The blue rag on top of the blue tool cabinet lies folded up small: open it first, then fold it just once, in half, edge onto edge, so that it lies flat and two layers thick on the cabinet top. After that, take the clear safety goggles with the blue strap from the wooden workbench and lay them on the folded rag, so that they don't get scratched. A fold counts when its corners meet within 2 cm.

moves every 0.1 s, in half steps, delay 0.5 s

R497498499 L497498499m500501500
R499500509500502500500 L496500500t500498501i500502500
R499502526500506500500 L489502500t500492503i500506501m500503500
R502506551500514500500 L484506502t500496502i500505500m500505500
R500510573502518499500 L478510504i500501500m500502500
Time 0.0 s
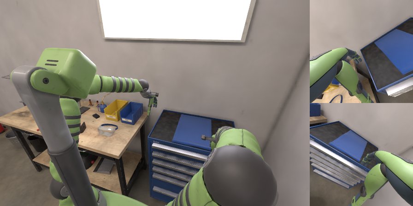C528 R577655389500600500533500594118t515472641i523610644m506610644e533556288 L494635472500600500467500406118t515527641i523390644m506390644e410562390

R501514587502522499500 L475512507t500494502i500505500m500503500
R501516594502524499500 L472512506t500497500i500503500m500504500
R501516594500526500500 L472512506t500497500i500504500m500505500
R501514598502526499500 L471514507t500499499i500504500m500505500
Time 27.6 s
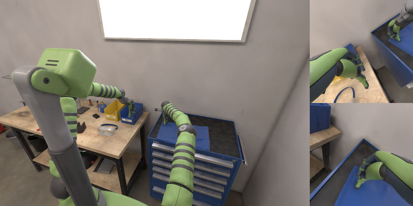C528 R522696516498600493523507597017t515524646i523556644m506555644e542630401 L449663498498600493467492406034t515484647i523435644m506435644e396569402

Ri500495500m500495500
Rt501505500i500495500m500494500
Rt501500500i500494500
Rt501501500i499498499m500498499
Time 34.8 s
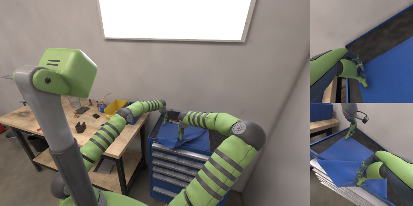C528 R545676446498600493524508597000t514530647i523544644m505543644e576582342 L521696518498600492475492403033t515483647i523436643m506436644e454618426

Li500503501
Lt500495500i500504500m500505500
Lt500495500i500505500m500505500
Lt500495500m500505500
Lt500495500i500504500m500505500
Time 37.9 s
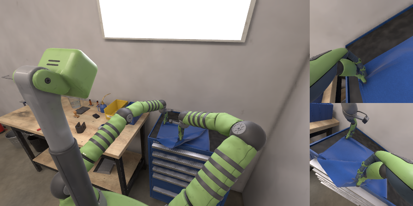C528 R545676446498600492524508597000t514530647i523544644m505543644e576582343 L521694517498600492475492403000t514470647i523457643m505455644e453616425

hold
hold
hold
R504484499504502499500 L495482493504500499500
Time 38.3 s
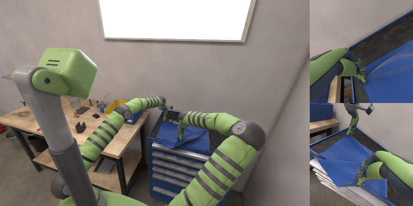C528 R545676446498600492524508597000t514530647i523544644m505543644e576582342 L520685515498600493475492403000t514470647i523457643m505455644e452610423

R510466498507502497500 L491460488507502497500
R521436499513504495500 L486424480514504497500e470428473
R532412499519506495500e483464449 L481396473519506495500
R540394500523508493500e476456436 L477376468523508493500
R548386501525510493500e470456432 L478366465525510493500
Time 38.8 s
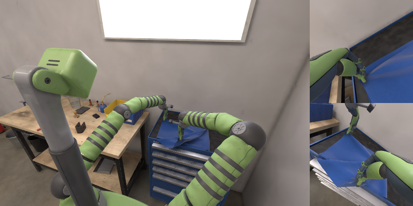C528 R545676446498600493524508597000t514530647i523544644m505543644e576582342 L520684515498600492475492403000t514470647i523457643m505455644e452609423

R556382502527508492500e465456430 L480362465527508492500
R567384502527508492500e463458431 L487364464527508492500
R580388502527506492500e464464434 L492372467527506492500
R592394499527504492500e468468439 L499382468525504493500
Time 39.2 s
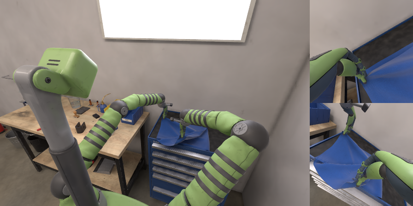C528 R549666446500600500527500596000t514530647i523544644m505543644e573576334 L519673513500600500473500404000t514470647i523457643m505455644e446595417

R600402498526502490500e474476448 L505394473525502493500
R607408500524502491500 L510402475522500491500
R611414499524502491500 L512408476522500491500
R613416500524500491500 L512410476522500491500
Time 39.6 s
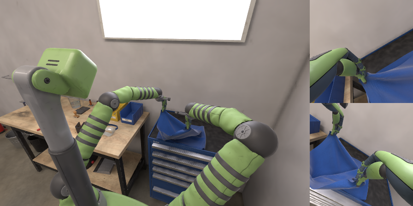C528 R558648448504599514531485594000t514530647i523544644m505543644e567569323 L516651508505599515469516406000t514470647i523457643m505455644e439580406

R613416500524500491500 L512410476525500493500
R613416498522500491500 L512412476525500493500
R611412499524500491500 L512410476525500493500
R608410497524500491500e533520481 L510406477524500491500
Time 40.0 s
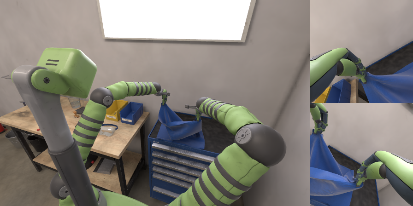C528 R575632448509596528531471590000t513530647i523544644m505543643e563566315 L518634505510596528469529410000t514470647i523457643m505455644e438573396

R601402496526500490500e540524481 L507398474524500491500
R591396493527500492500e543528479 L504392471525500493500
R580386491527500492500e540526481 L501384468527500492500
R569378489529500491500e536526482 L496378467529500491500
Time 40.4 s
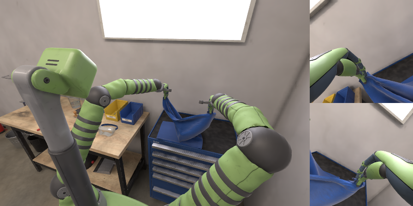C528 R594619449514591540530458586000t513530647i523544644m505543643e563566311 L520620502514591540470542414000t514470647i523457643m505455644e438568387

R555372488528502489500e530522484 L491372465528500489500
R543368488528502489500e523518487 L487368464528500489500
R529364487528500489500e515512490 L482364464528500489500
R518362485528500489500e508506493 L480362465529500491500
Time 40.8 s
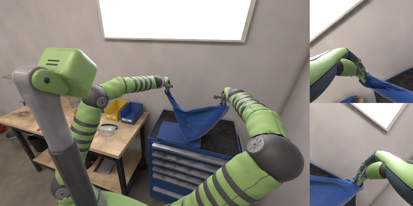C528 R611603450518584552527445579000t513530647i523544644m505543643e570570308 L522604499518584552472555421000t514470647i523457643m505455644e438564379

R509362484528500489500 L478362465529500491500
R504364483528500489500 L478362464527500492500
R502364482528500489500 L476364464526500490500
R500364483529500491500 L477366462526500490500
